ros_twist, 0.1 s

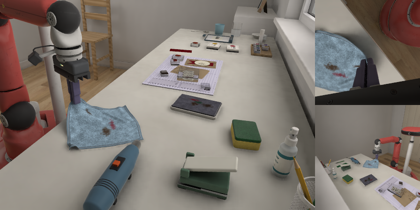R 355 175 805, 0 0 -100, -95 -32 0, 2. Camera 1025 84 1134, -78 42 -47, 45 89 3

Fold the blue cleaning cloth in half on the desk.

twist: {linear: {x: 0.288, y: -0.071, z: 0.105}, angular: {x: 0.00, y: -0.01, z: -2.01}}
gripper: {position: 0.000}
